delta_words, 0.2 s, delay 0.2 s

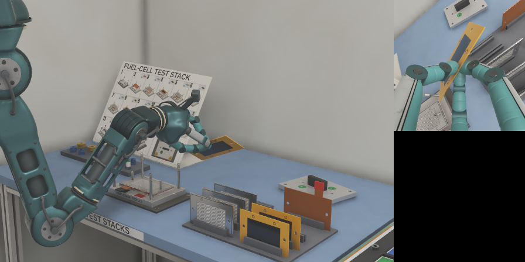R 18 460 1495, 68 58 45, -10 68 -73, 0, tips 0 -10 151, 5 3 152, -6 3 152. Base. Camera 641, 0 27 96, 100 0 0

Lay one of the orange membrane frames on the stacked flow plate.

R left 56 down 8 away 43 tipaway 17 tipright 4 open 1t500509495i484490489m517491488 B500500500
